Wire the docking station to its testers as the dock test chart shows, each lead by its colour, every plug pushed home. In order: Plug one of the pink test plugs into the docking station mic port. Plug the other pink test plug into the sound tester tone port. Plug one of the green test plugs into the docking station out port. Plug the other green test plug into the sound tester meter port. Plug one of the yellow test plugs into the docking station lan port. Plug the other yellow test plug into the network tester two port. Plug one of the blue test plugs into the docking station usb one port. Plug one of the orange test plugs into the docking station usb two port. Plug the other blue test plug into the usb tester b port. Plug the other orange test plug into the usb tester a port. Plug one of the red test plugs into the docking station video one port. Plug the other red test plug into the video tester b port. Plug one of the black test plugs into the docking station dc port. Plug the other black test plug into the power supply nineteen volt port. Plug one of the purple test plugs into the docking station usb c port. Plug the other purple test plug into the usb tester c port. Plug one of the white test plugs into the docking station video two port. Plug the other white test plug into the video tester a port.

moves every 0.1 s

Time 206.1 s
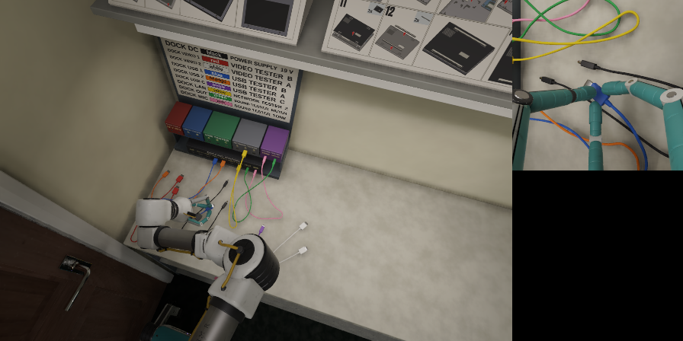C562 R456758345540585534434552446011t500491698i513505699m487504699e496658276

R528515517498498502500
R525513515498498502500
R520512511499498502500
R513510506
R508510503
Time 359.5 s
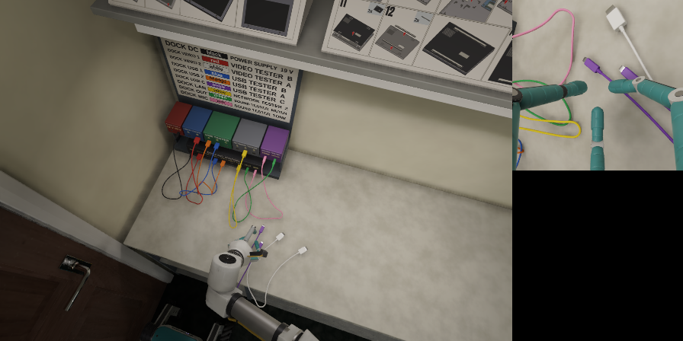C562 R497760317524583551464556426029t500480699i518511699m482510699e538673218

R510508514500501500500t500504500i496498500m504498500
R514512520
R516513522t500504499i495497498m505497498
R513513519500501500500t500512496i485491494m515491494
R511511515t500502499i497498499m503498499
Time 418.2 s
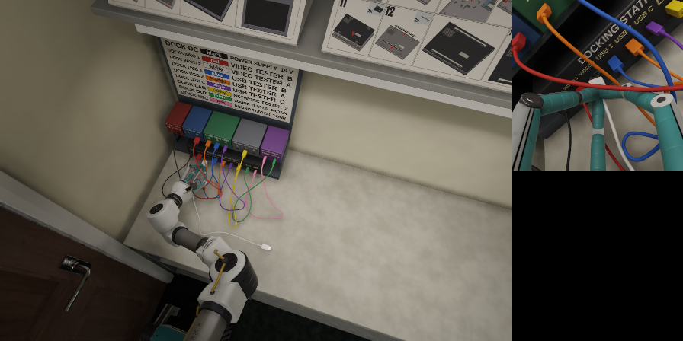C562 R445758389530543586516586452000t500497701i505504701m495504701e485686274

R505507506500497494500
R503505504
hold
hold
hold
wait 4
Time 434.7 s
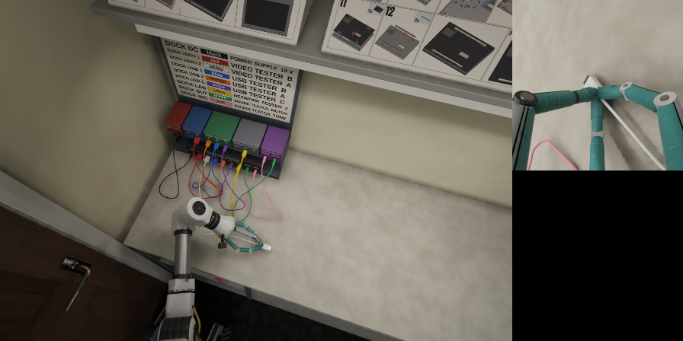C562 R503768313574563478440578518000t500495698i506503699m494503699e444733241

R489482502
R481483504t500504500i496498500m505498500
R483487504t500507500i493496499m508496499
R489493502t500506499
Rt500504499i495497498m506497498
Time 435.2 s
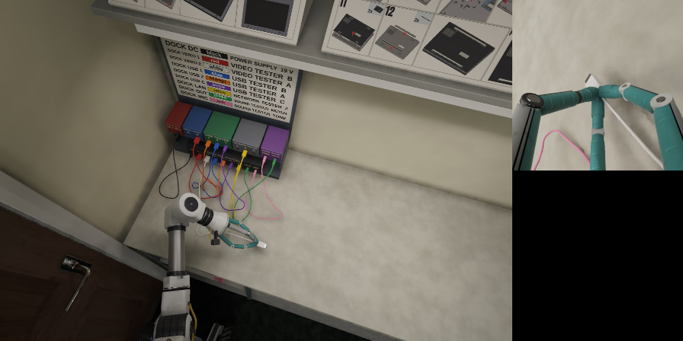C562 R498762314574563478440578518000t500496701i506504702m494504702e442732242

Rt500510496i488493495m513492494
hold
hold
R492491502500492499500
R486482505500484499500
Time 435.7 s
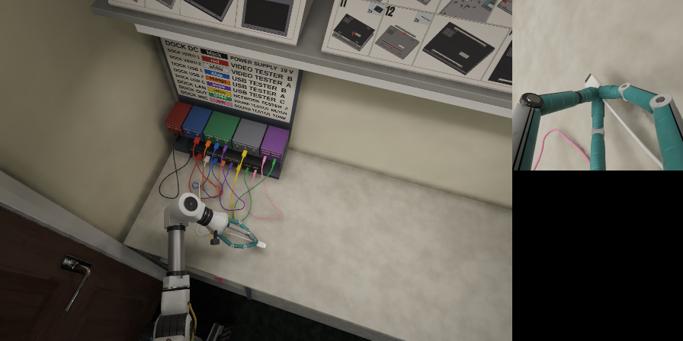C562 R498762314574563478440578518000t500497701i505504701m495503702e442732242

R479475505500478498500
R477472504500477498500
R477472504500476498500
R478472505500477498500
R477473506500476498500e502509479
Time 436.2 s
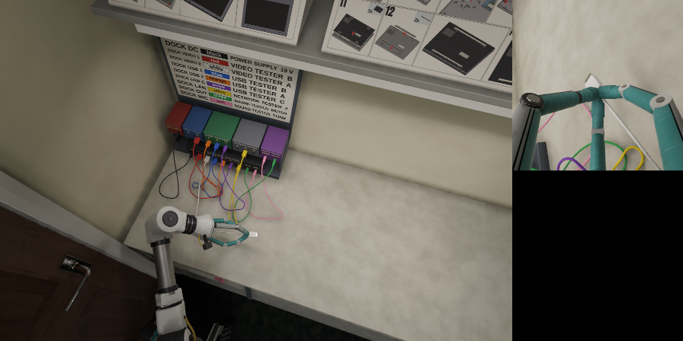C562 R489751319579561506439579496000t500497701i505504701m495503702e442737231

R476475507500477498500e493508479
R474476509500477498500e492507482
R471475512501477499500e496505487
R469476517501476498500e502503492
R467478521501476498500
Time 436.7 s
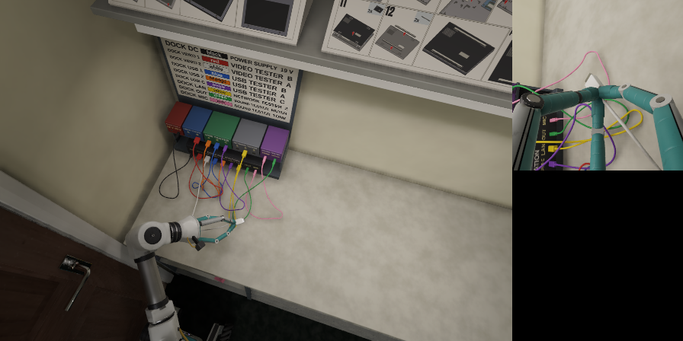C562 R479741325574560531445580477000t500497701i505504701m495503702e441740224

R465480523501476498500
R463482524501476499500
R464483524502476499500
R465485524501477499500
R466486525501477499500
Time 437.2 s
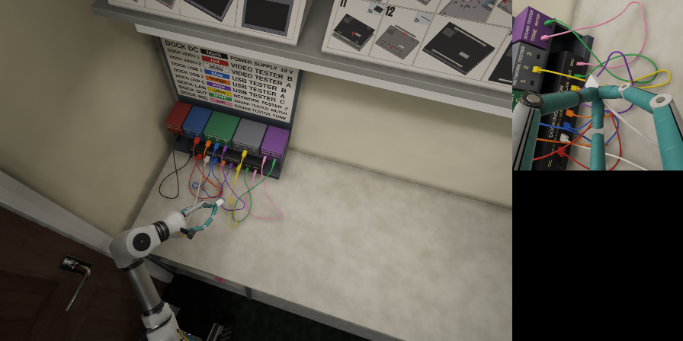C562 R463733337559558557458582461000t500497701i505504701m495503702e443740224

R465485526501476499500
R465487528502477499500e519496511
R465489531502478499500
R465492540502483499500
R462495549501487500500
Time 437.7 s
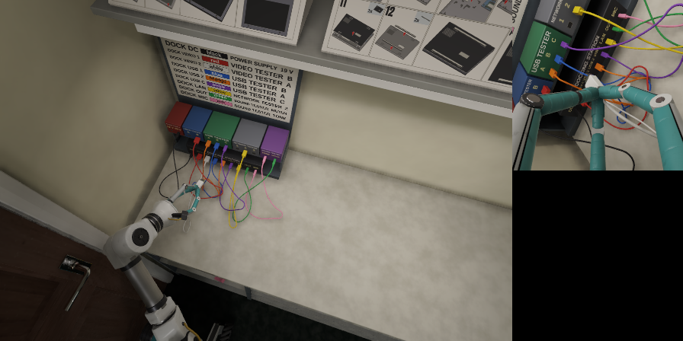C562 R446728353536555575476583450000t500497701i505504701m495503702e449738230

R460497554501490500500
R461498555501491500500
R468500557501493500500
R475502558501494500500
R487506556e492476534
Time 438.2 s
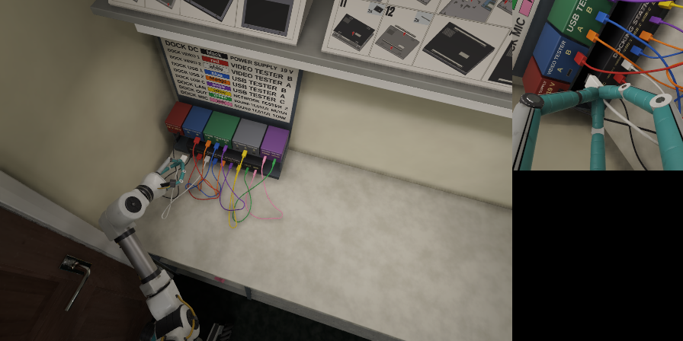C562 R431727379527555579482584448000t500497701i505504701m495503702e444728248

R497509550e495478529
R504510540e498482523
R505509531e501485518
R504507522e501488513
R502504515e500491509
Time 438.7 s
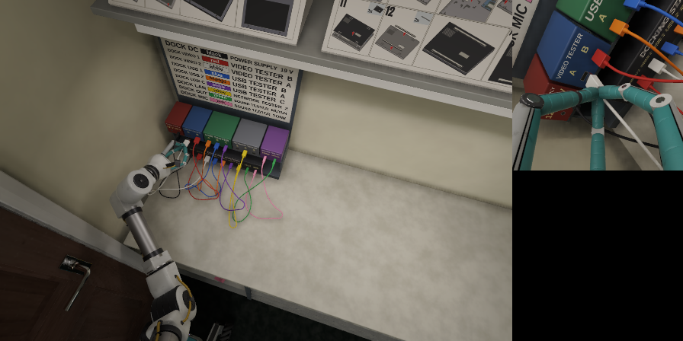C562 R431732397526554580483584448000t500497701i505504701m495503702e443720258

R500501508
R500500503
hold
hold
hold
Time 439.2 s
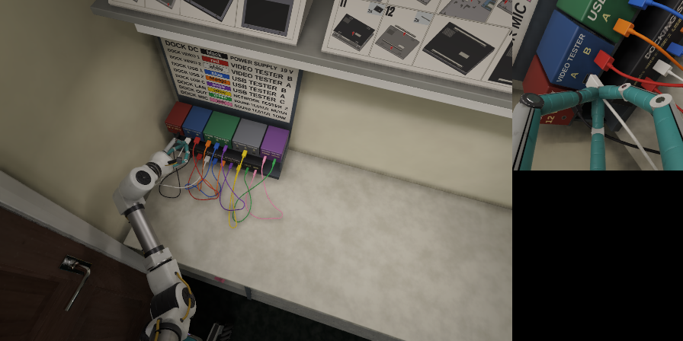C562 R432732399526554580483584448000t500497701i505504701m495503702e442719259

hold
hold
R499499499501499501500
R500500500503498505500
R501502500506496509500
R502503500508495512500
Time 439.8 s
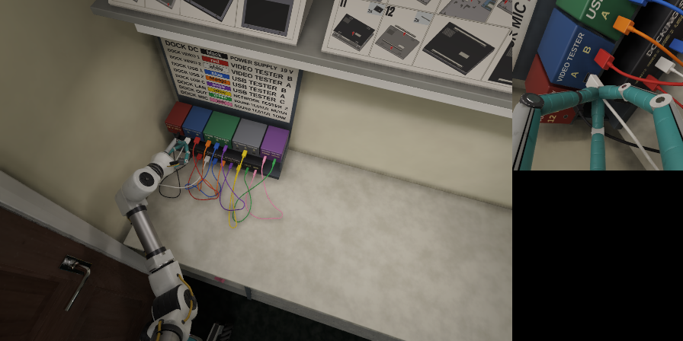C562 R431733399521553582480585451000t500497701i505504701m495503702e444721258

R503505500508494512500
R501503502506496509500
R500502503
R498500504
R498500504
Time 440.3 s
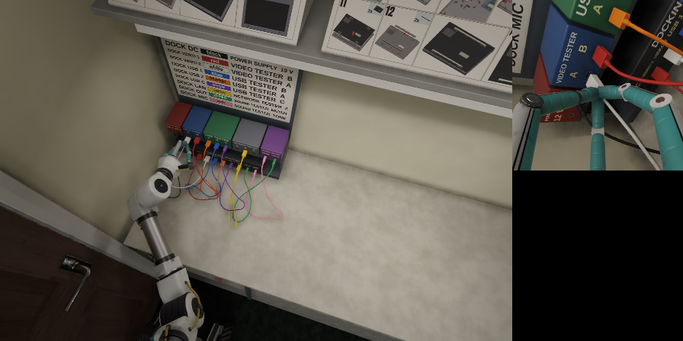C562 R432734401511548587472585456000t500497701i505504701m495503702e448724254

R499499504
R500499503
R500499503t500509497i490493496m511493495
R500500503m512492495
R500500503i489492495
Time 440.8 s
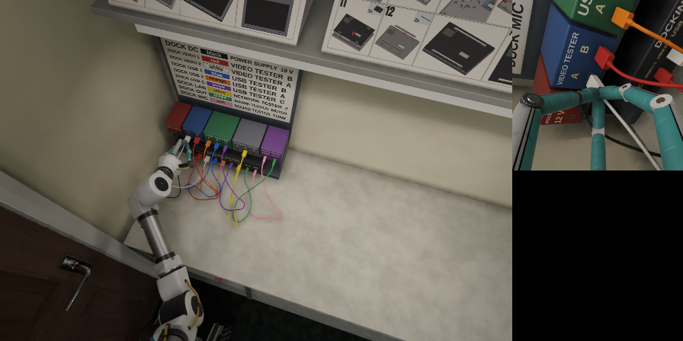C562 R432735402511548587472585456000t500497701i505505701m495504702e448723255

hold
hold
hold
hold
hold
R500497503498500499500
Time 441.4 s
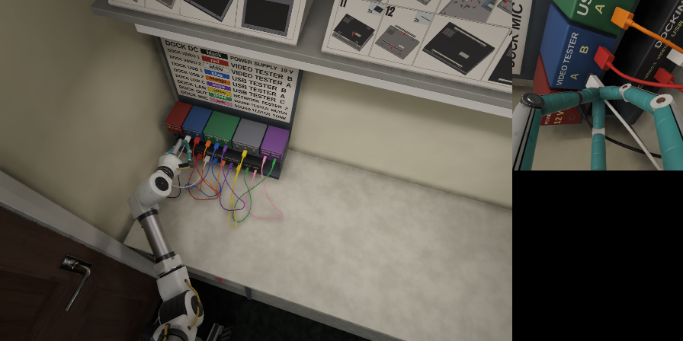C562 R432735402511548587472585456000t500497701i505505701m495504702e448723255

R500496504497499499500
R501496505498499500500
R502497506500500502500
R502498506500500499500t500508497
R502498507499500495500
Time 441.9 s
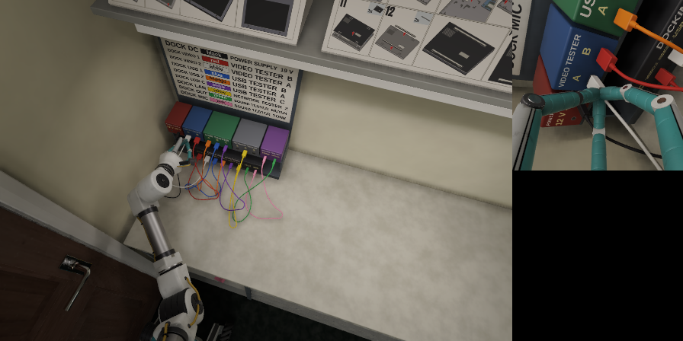C562 R432734403510551586472584454000t500498701i505505701m495505702e448722257

R502498507499500497500
R503497506500500501500
R504498506
R504498507501500500500
R503499507
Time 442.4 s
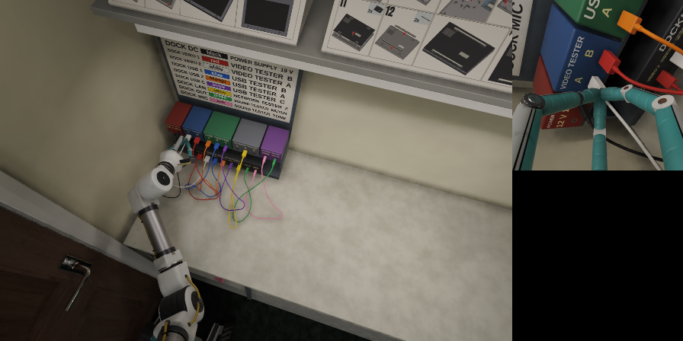C562 R433734404510551585473584453000t500499700i504507701m495506702e448720258

hold
hold
R501500504i490490496
R500501502t500500498i496493497m506493496
R499501499t500489499i506499498m495499497
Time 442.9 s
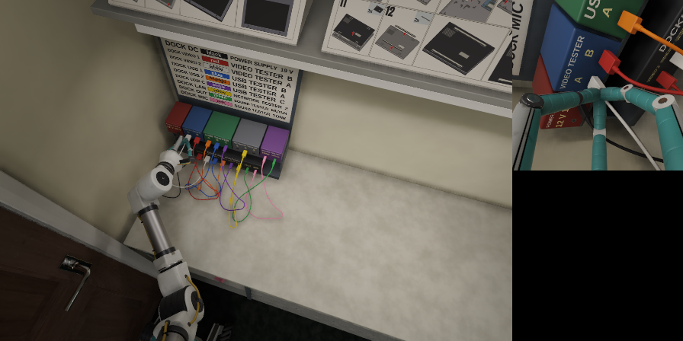C562 R433734404511551585474584453000t500498700i505506701m495506702e448720258

R498500497t500482500i512503499m488504498
R496496494t500485500i513505500m487506499
R495493491t500492500i510505500m491505500
R493488490i504502500m497501500
R493485490i501500500e494502498
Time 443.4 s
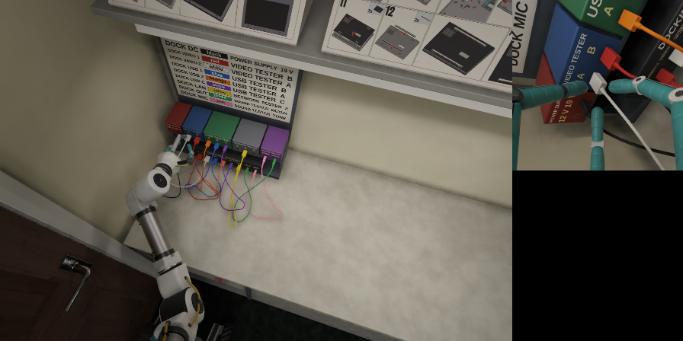C562 R431732401511551585474584453029t500480700i519511699m482510699e448722257

R494488493i499500500e494501499
Re496500500
hold
hold
R497490490499501499500t500497500i502501500m498502500
R495480478499502499500t500491500i507504500m493505500
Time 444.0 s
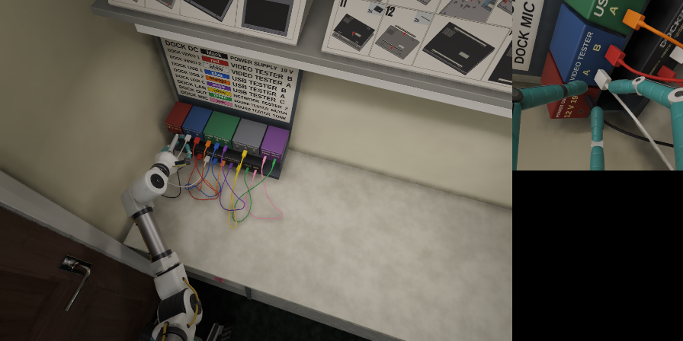C562 R431729400511551585474584453030t500479700i518511699m481510699e447722256

R494470465498504498500t500486500i512507500m488507500
R497467458498505498500t500484500i514508500m486508500
R506468454497505497500t500484500i515508500m485508500
R517472453497505497500t500484500i515508500m485509500
R529480454497505497500t500483500i515509500m485509500e509512484
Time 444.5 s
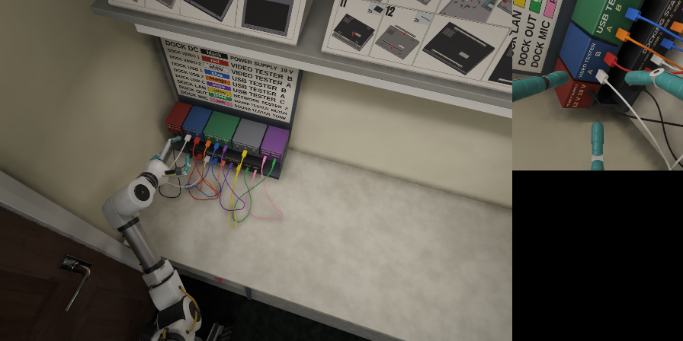C562 R431717384517553583473584452073t500457700i537521699m463521700e446727251

R537486457497505497500t500483500i515509500m485509500e512512482
R542492460497505497500t500483500i515509500m485508500
R545494462497505497500t500486500i513507500m487507500
R548496462497505497500
R550496462497505497500m497502500e523510481
